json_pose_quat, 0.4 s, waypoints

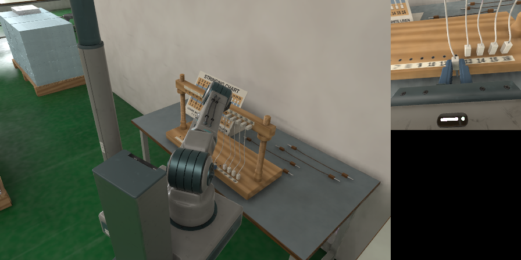R 471 184 78, 88 -21 -43, -23 -97 -1, 13. Base. Camera -417 -374 977, 67 50 -55, 60 -80 0
{"arm": {"position": [0.471, 0.184, 0.078], "rotation": [0.061, 0.840, -0.101, 0.530], "gripper": 0.013}, "base": [0.000, 0.000, 0.000]}

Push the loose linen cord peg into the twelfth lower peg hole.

{"arm": {"position": [0.479, 0.183, 0.107], "rotation": [0.068, 0.811, -0.095, 0.573], "gripper": 0.000}}
